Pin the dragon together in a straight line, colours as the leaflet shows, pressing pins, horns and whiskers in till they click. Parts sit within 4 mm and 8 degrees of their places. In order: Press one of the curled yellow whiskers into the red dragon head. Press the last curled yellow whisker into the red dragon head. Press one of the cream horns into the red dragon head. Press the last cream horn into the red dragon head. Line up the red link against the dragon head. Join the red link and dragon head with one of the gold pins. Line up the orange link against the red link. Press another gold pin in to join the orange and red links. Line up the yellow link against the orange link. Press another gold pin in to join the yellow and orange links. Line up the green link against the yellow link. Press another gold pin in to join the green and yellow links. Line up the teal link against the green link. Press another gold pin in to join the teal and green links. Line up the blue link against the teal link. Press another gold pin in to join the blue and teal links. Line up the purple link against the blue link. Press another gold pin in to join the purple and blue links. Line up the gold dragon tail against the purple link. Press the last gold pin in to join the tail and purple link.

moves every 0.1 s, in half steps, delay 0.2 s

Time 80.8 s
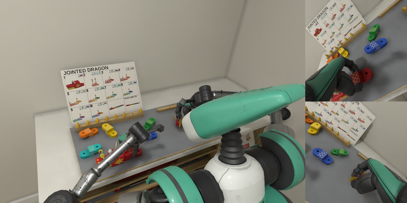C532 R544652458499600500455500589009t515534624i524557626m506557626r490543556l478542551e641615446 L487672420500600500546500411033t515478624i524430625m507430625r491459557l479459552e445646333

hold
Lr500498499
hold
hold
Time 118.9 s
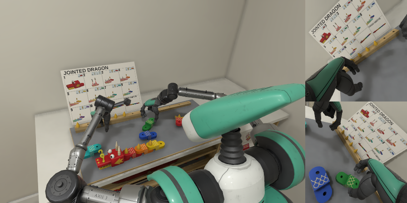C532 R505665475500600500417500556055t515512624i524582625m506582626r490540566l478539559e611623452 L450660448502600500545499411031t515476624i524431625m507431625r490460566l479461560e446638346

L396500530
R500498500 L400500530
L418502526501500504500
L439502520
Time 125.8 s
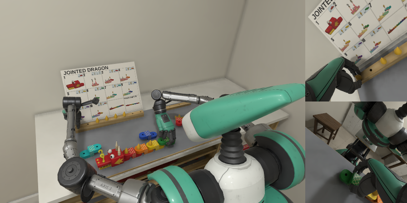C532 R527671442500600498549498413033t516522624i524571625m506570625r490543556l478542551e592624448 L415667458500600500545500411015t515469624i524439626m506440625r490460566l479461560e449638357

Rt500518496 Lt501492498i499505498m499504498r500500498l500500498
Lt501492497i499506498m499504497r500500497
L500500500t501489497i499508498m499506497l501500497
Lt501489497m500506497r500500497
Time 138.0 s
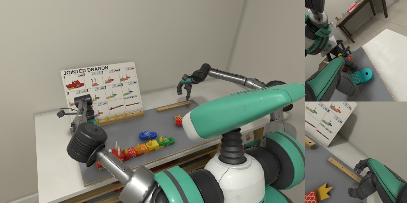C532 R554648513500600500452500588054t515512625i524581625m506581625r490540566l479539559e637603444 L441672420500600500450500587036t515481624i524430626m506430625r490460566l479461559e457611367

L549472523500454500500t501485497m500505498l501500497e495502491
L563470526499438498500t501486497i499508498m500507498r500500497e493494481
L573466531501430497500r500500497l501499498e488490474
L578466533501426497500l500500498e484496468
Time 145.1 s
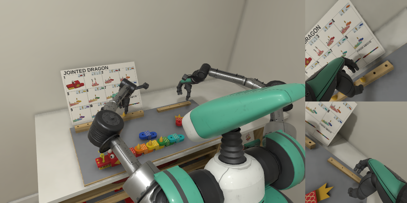C532 R554648513500600500452500588054t515512625i524581625m506581625r490540566l479539559e637603444 L470660486500600500545500411045t515483624i524423626m507423625r490460566l478461559e468608380

L500500500
hold
hold
L501512497t500495500i499506500m500505500
L503528497
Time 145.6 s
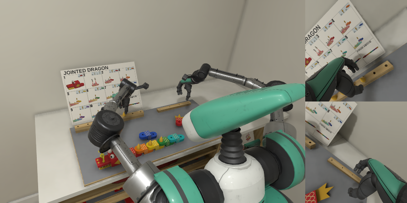C532 R554648513500600500452500588054t515512625i524581625m506581625r490540566l479539559e637603444 L470661486500600500545500411045t515483624i524423626m507423625r490460566l478461559e468608380

L501538497t500495500i500506500
L501536497t500496500i500506500m500505500
L499522498t500496500i500506500m500505500
Lt500496500i500506500m500505500
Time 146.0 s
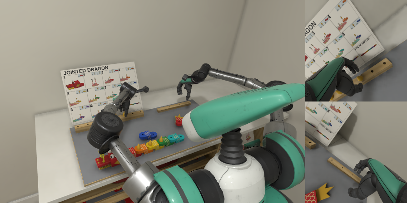C532 R554648513500600500452500588054t515512625i524581625m506581625r490540566l479539559e637603444 L471666486500600500545500411034t515478624i524429626m507428625r490460566l478461559e468609380

L500498500t500496500i500506500m500505500
Lt500496500i500506500m500505500
Lt500496500i500506500m500505500
Lt500495500i500506500m500505500
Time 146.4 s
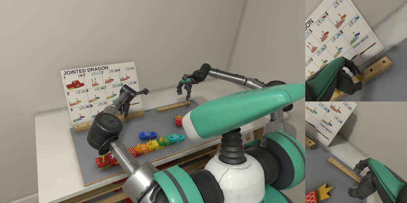C532 R554648512500600500452500588054t515512625i524581625m506581625r490540566l479539559e637603444 L471668486500600500545500411023t515474624i524437626m507435625r490460566l478461559e467611380

Lt500495500i500507500m500505500
Lt500495500i500502499m500505500
Lt500500499m500505500
L502498499m500505500
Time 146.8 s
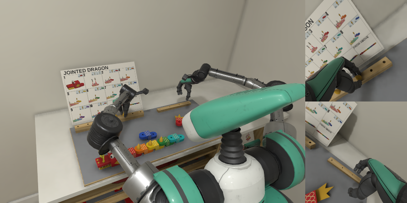C532 R554648513500600500452500588054t515512625i524581625m506581625r490540566l479539559e637603444 L471668486500600500545500411013t515470625i524441627m507441625r490460566l478461559e467611380

L502490499t501494499i499507499m499502499r500500499
L502476499t501487497i498509498m499503497r500500497l500499498
L501452497t502481495i498511497m499506496l501500497
L505434496t502486496i498509497m500505497r500500497l501499497e507472495
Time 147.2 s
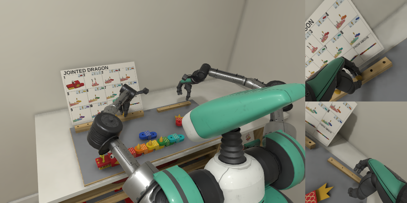C532 R554648513500600500452500588054t515512625i524581625m506581625r490540566l479539559e637603444 L471667486500600500545500411012t515469624i524442626m506443626r490460566l478461559e467610380

L529438481r500500497l501499498e501462485
L560458465r500500497l501499498e498460477
Re499496498 L581480453r500500497l500500498e495462474
L590496450t502486496i498509497r500500497l500500498
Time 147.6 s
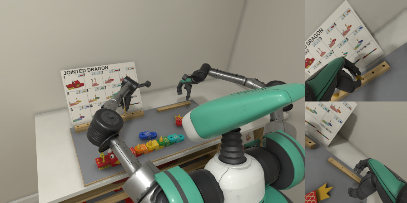C532 R554648513500600500452500588054t515512625i524581625m506581625r490540566l479539559e637603444 L475656484500600500545500411010t514468624i524443626m506443625r490460562l479460556e468605378

L594498448t502484495i498510496m500506497l500500498
L594506444t502482494i497511496m499507497r500499497l500499498
L593504446i497511496l500499498e509474490
L593504446t503482494e515472494
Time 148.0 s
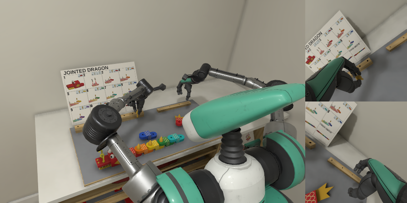C532 R554648512500600500452500588054t515512625i524581625m506581625r490540566l479539559e637602443 L492655473500600500545500411009t514468624i525444626m507443625r490460559l479460553e467599374

L593504446r499499499l500499499e519474499
L593502446e521478505
L595504446e524478508
L591504447499500498500r500499499e527478509
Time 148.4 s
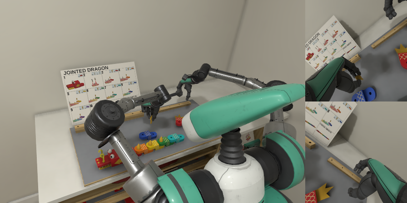C532 R554648513500600500452500588054t515512625i524581625m506581625r490540566l479539559e637603443 L511656462500600500545500411009t514467624i524443626m505443625r490459557l478458551e470594372

L578504456
L557502468
L532500482
Lt503488497i498509497m501505498r500499499
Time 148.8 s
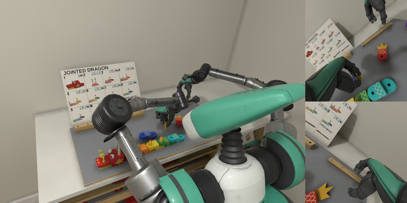C532 R554648512500600500452500588054t515512625i524581625m506581625r490540566l479539559e637602443 L527657452500600501545500411009t514467624i524443626m505443625r490458556l478458551e475589374

hold
L500500500
Lt502487496m500504498
hold
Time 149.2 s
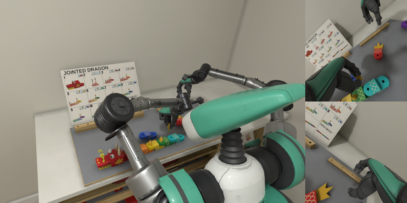C532 R554648513500600500452500588054t515512625i524581625m506581625r490540566l479539559e637602443 L530657451500600500545500411010t515468625i524443626m507443625r490457556l478458551e476589375

hold
L506500487497500497500
L510502475493500494500
L514504467493500492500
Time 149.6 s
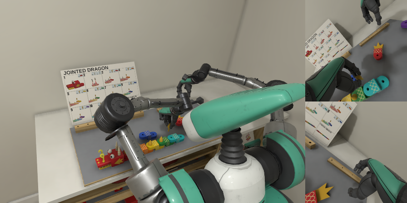C532 R554648513500600500452500588054t515512625i524581625m506581625r490540566l479539559e637602443 L530657451500600500545500411010t514468624i524443626m507443625r490457556l478458551e476589375

L512508470493500494500
L508510480494500496500
L505512490
L501512497e502498499
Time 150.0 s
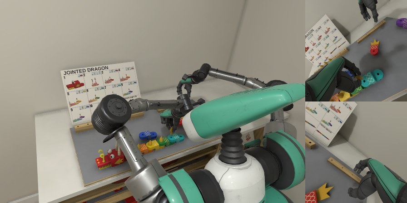C532 R554648512500600500452500588054t515512625i524581625m506581625r490540566l479539559e637602443 L532659445505600495545494411010t514468624i524443626m507443625r490457556l478458551e475589374

L497514499
L496514501
L498514501
L500510500
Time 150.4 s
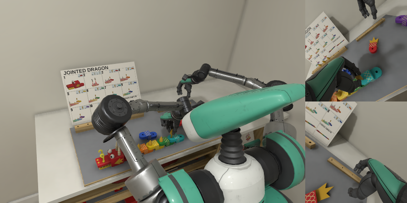C532 R554648513500600500452500588054t515512625i524581625m506581625r490540566l479539559e637603444 L532661444505600494545492411010t514468624i524443626m507443625r490457556l478458551e475590374

hold
Lm499505498
hold
hold
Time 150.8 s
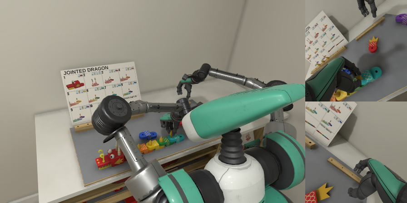C532 R554648513500600500452500588054t515512625i524581625m506581625r490540566l479539559e637603443 L532663444505600494545492411010t514468624i524443626m507443625r490457556l478458551e474590375

hold
L502502499t503486495i498510496m500505497
L504506500t503485495m500506497
L504516500
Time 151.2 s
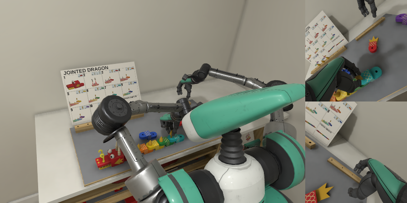C532 R554648513500600500452500588054t515512625i524581625m506581625r490540566l479539559e637603443 L532663444505600494545492411009t514468624i524443626m506443625r490457556l478458551e474591375

L502526499t503483495
L500532500t503481494i497511496m500507497
L500534500t504479493i497512496
L502528499t504478492i496512495m500508496
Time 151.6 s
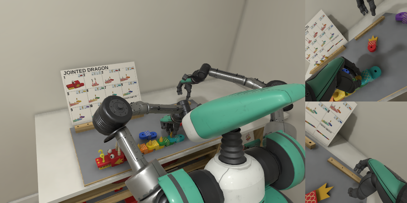C532 R554648512500600500452500588054t515512625i524581625m506581625r490540566l479539559e637603443 L533666444505600495545493411009t514468624i525444626m506444624r490457556l478458551e475591376

hold
L501514497t503478492i497511495
hold
hold
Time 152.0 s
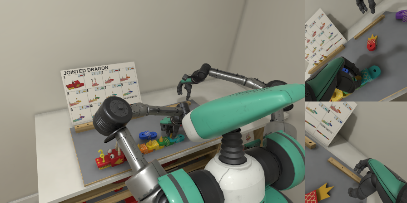C532 R554648512500600500452500588054t515512625i524581625m506581625r490540566l479539559e637603443 L533668444505600495545493411009t514468624i524445626m506443624r490457556l478458551e475593377

L501510497t502489497i498505498m499504498
L502506499t500500501i499499500m499500500
L502504499t500501500i499499500m500499500
Lt500502500i500498500m501498500
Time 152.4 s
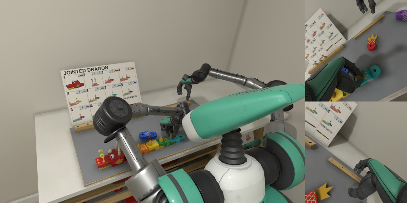C532 R554648512500600500452500588054t515512625i524581625m506581625r490540566l479539559e637603443 L533668444505600495545493411009t514468624i525445625m506443624r490457556l478458551e475593377

Lt501501499i500497500m501497500
L499500498t501502499i500496500m500497500
L499494498t501508500i500485501m500490501r500502504l500502502
L497484499t501507500i500483500m500490500l500501503e502488493
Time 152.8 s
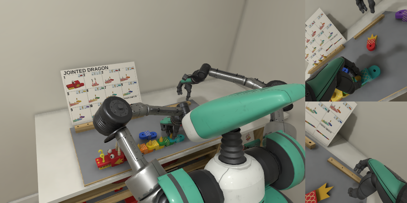C532 R554648512500600500452500588054t515512625i524581625m506581625r490540566l479539559e637603443 L533668444505600494545493411014t514471624i524444625m507441624r490457556l478458551e475593377

L492470501t501503501i499487500m500492501r500502507l501502506
L479460506i500497500m500497500r500501505l500500504
L445470514501500502500i500502500r500500504l500500502
L410482522503500501500t500499500i500503500r500500502l500500502
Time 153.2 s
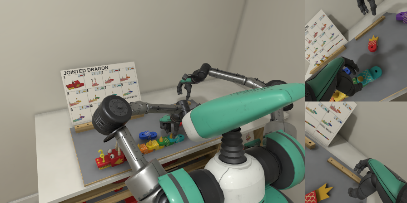C532 R554648513500600500452500588054t515512625i524581625m506581625r490540566l479539559e637602443 L532664444505600494545493411033t515477624i524427625m507431625r490459561l478460555e475591375

L390494526503500501500r500500502e452516458
R496500495 L390496526r500500502
R486504480 L392498525501500504500l500500501
R471508462 L391498527r500500501
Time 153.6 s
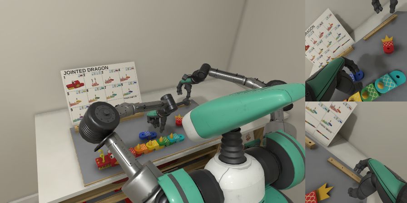C532 R554648513500600500452500588054t515512625i524581625m506581625r490540566l479539559e637602443 L514661449505600495545494411030t515476625i524430625m507431625r490460565l478460558e467593368

R452516439 L391500527503500503500e470520471
R437520423 L390498526l501501501e475518473
R431524412e470482500 L392498525503500503500e479518478
R431524412e462482501 L392498525e481522484
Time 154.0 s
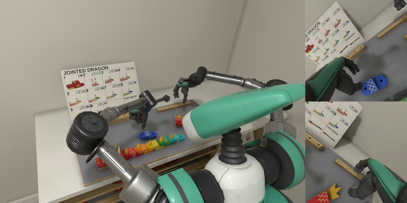C532 R547650504500600500453500588054t515512625i524581625m506581625r490540566l479539559e636602443 L493661455503600497545495411030t515475625i524430625m507431625r490460566l478460559e459597362

R431522412498498501500e458480501 L390498526503500503500e485520488
R431524412e449484502 L392498525
R431522412e447484500 L393498527503500503500
R431524412e438486499 L393498527
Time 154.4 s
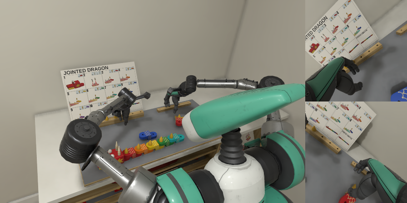C532 R533655487500600500452500588054t515512625i524581625m506581625r490540566l479539559e629598444 L471660461502600498545497411030t515475625i524430625m507431625r490460566l479461560e456601358

R431524412498500501500e433488497 L392498525503498503500
R431526412e426492495 L396502524
R432524414e425496493 L412504522503500503500
R433520416e425492487 L433502516
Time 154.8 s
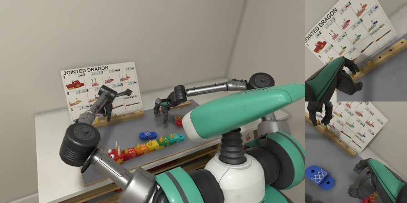C532 R519660469500600500452500588054t515512625i524581625m506581625r490540566l479539559e617595443 L449660466501600499545499411030t515475625i524430625m507431625r490460566l479461560e454605359

R446518428 L465500509
R458514445 L486498503
R478508470
hold
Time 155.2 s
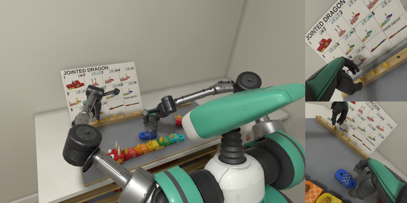C532 R506664454500600501452499588054t515512625i524581625m506581625r490540566l479539559e602594441 L437661470501600500545500411030t515475625i524430625m507431625r490460566l479461560e455609363

hold
hold
hold
hold
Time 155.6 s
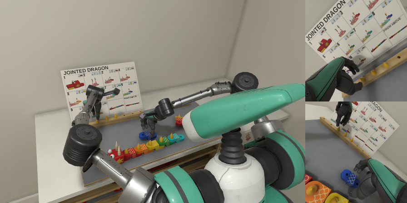C532 R504665452499600500452499588054t515512625i524581625m506581625r490540566l479539559e598594441 L437661470500600500545500411030t515475625i524430625m507431625r490460566l479461560e455609363

R500500500499500498500
hold
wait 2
R500510504500504500500t500505500i500495501m500495500
R497522510500508500500
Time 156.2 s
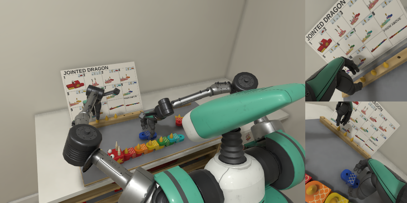C532 R504665452500600500452500588054t515512625i524581625m506581625r490540566l479539559e598594441 L437661470500600500545500411030t515475625i524430625m507431625r490460566l479461560e455609363

R499530509t500505500i500495500m500495500
R499528503t500504500i500494500m500495500
R499518498t500504500i500494500m500495500
Rt500504500i500495500m500495500
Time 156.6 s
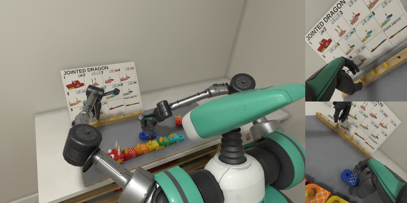C532 R504670453500600500456500590044t515517625i524575626m506576625r490540566l479539559e597596441 L437661470500600500545500411030t515475625i524430625m507431625r490460566l479461560e455609363

R502500499t500505500i500494500m500495500
Rt500501500i500494500m500495500
Rt500503499i499498499m500499499
R502498499t501509498i499497499m500498499r500500498l500500499
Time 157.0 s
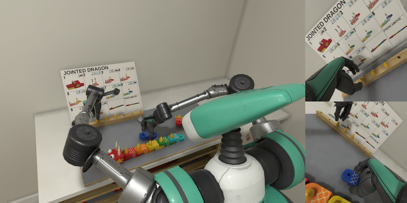C532 R504671453500600500455500590036t515520625i524570626m506570626r490540566l479539559e596597441 L437661470500600500545500411030t515475625i524430625m507431625r490460566l479461560e455609363

R509486501t501516497i499495498m500496498r500500497l500500497
R518472504t501516497i499493498m500494498l501500497e525482497
R541466508i499492498m500493498r500500497e547478500
R566468512r500500497l501501498e570482504
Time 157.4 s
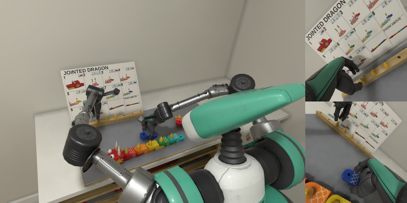C532 R505670453500600500455500590034t515521624i524570625m506570625r490540564l479539558e597597441 L437661470500600500545500411030t515475625i524430625m507431625r490460566l479461560e455609363

R587468517l500500498e593484504
R601470518500498500500t501515497r500500497l500500498e609488500
R608476520l500500498
R609486519500498500500r500501497l500501498e622528502
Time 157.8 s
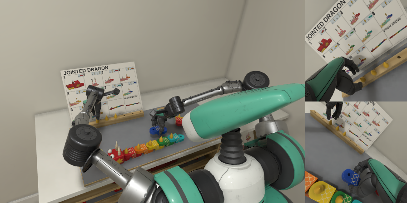C532 R519663456500600500455500590033t515521624i524569625m506570625r490540561l479540555e610593442 L437661470500600500545500411030t515475625i524430625m507431625r490460566l479461560e455609363

R610498521e623544497
R608508522500498500500e618558491
R592510519r500501498l500501498e601558486
R571508512501498497500
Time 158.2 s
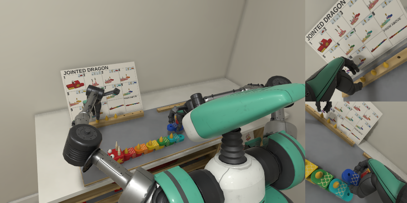C532 R541662460499600500454500589033t515521624i524569625m506570625r490541558l479540553e634597442 L437661470500600500545500411030t515475625i524430625m507431625r490460566l479461560e455609363

R538502505
R513500501r499501499
hold
hold
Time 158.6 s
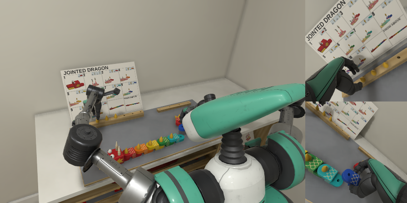C532 R553663462500600500453500588033t515521624i524569625m506570625r490542556l478541551e650606439 L437660470500600500545500411030t515475625i524430625m507431625r490460566l479461560e455609363

hold
hold
hold
R500516489500504500500t502517496i499491498m500492498r500501500 L504514499t500494499i500504500m500504500
R501530478498508501500t502518496 L505528496
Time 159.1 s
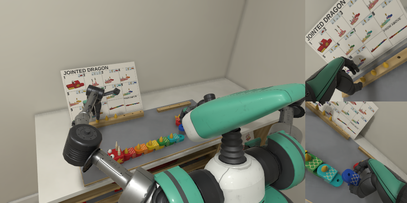C532 R553663462500600500453500588033t515521624i524569625m506570625r490542556l478541551e650605439 L437661470500600500545500411030t515475625i524430625m507431625r490460566l479461560e455609363

R499536473498508501500 L503538497t500495500i500504500m500504500
R498530477498508501500 L499534498t500497500i500504500m500504500
R499526485 L500522500t500497500i500504500m500504500
R500520494 Lt500497500i500504500m500504500
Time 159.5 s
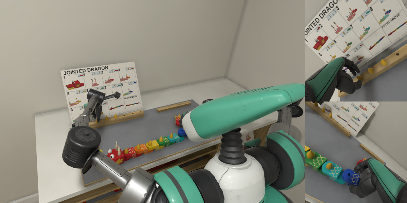C532 R553669458500600499457500590033t515522624i524569625m506570625r490543556l478541551e649606440 L438666469500600500545500411021t515470624i524434625m507435625r490460566l479461560e454611362

R499510498 Lt500497500i500504500m500504500
R500504500 Lt500497500i500504500m500504500
Lt500501500i500505500m500505500
Lt500499500i500501500m500501500
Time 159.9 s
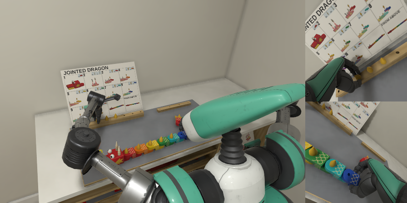C532 R552672457500600499459501591033t515522624i524569625m506570625r490543556l478541551e647607441 L438668469500600500545500411014t515468624i524439625m507439625r490460566l479461560e454612362

Lt501492498i499502499m499502499r500500499l500500499
Lt501485495i499504498m499504497r500500497l500500497
Lt502481493i499507497m499507496l501500497
Lt501484494i499508497r500500497
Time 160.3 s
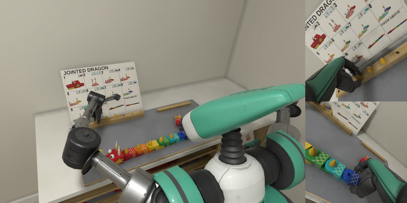C532 R552672457500600499459501591033t515521624i524569625m506570625r490543556l478541551e647607441 L438668469500600500545500411012t515467624i524440625m506440625r490460565l479461559e454612362

Lt501485495i498509497m500508497r500500497l501499498
Ll500500498
Lr500500497l500500498
Lm500507497r500500497l500500498
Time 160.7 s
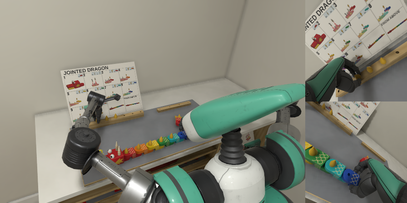C532 R552672457500600499459501591033t515521624i524569625m506570625r490543556l478541551e647607441 L438668469500600500545500411009t515465624i524440625m506441625r490460562l479460556e454612362

L498498501
Lr500499497l500499498
hold
hold
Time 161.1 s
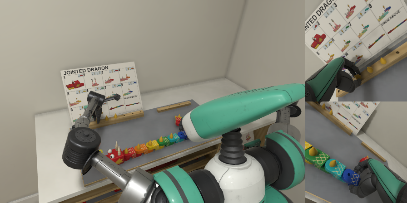C532 R552672457500600499459501591033t515521624i524569625m506570625r490543556l478541551e647607441 L438668469500600500545500411010t515466624i523441625m506441625r490460559l479460553e454612362

R500500500t500509498i500495499m500496498 L500488500r499499499l500499499
Rt501500500i500499500m500499500 L500474500
R500498500t500499500i500501500m500501500 L501450502
R500496500t500499500i500502500m500502500 L508434499t500485495r500499499l500499499
